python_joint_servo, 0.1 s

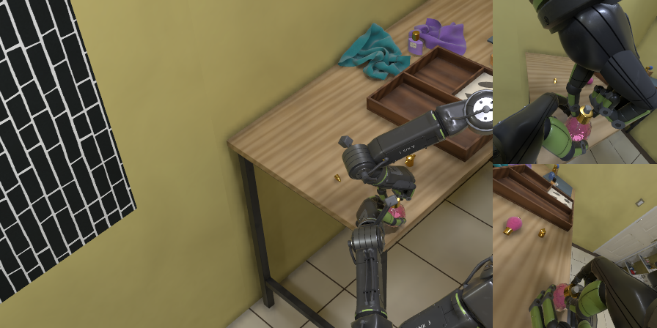R joints 100 -20 -127 47 -62 106 -14, 478 27 80, 0 -1 -100, -32 -95 1, 11, tips 16 28 124, 16 64 125, 7 45 63, -10 43 56, -22 42 51. L joints 33 40 -49 105 63 -37 50, 478 34 34, -13 -78 -62, -99 17 0, 49, tips 16 -14 124, 24 -77 125, 6 -79 125, -10 -43 56, -22 -42 51. Torso joints 387. Base. Camera -341 1044 1484, 59 -42 -69, -66 -74 -12
right.servo_j([1.754, -0.354, -2.212, 0.815, -1.087, 1.849, -0.245])
right.gripper.move(0.011)
right.move_thumb(0.016, 0.028, 0.124)
right.move_index(0.016, 0.064, 0.125)
right.move_middle(0.007, 0.045, 0.063)
right.move_ring(-0.010, 0.043, 0.056)
right.move_little(-0.022, 0.042, 0.051)
left.servo_j([0.575, 0.701, -0.849, 1.835, 1.107, -0.654, 0.867])
left.gripper.move(0.049)
left.move_thumb(0.016, -0.014, 0.124)
left.move_index(0.024, -0.077, 0.125)
left.move_middle(0.006, -0.079, 0.125)
left.move_ring(-0.010, -0.043, 0.056)
left.move_little(-0.022, -0.042, 0.051)
torso.move(0.387)
base.move(0.000, 0.000, 0.000)

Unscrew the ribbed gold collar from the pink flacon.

right.servo_j([1.785, -0.340, -2.209, 0.908, -1.137, 1.803, -0.314])
right.gripper.move(0.000)
right.move_thumb(0.016, 0.038, 0.122)
right.move_index(0.017, 0.053, 0.122)
right.move_ring(-0.010, 0.042, 0.056)
right.move_little(-0.021, 0.041, 0.051)
left.servo_j([0.576, 0.701, -0.849, 1.835, 1.109, -0.655, 0.866])
left.gripper.move(0.034)
left.move_thumb(0.018, -0.043, 0.118)
left.move_index(0.023, -0.064, 0.123)
left.move_middle(0.005, -0.065, 0.122)
left.move_little(-0.021, -0.041, 0.052)
